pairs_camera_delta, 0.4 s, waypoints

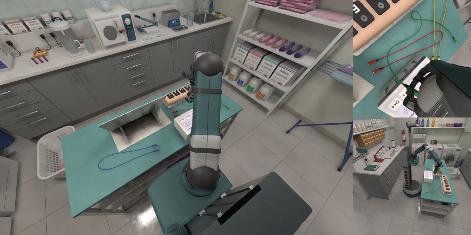R 79 -101 874, -51 84 18, 65 23 73, 0, tips 18 36 107, 19 56 108, 7 45 63. Base. Head -31 53. Camera 812, 0 -60 -80

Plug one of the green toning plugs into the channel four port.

position x=-63 y=+20 z=+100 rotation rx=+3.3 ry=-2.7 rz=-4.4 thumb thumb_x=+1 thumb_y=+10 thumb_z=-5 index index_x=+2 index_y=-10 index_z=-6 middle middle_x=+0 middle_y=+0 middle_z=+0 | base forward=+0 left=+0 turn_left=+0.0
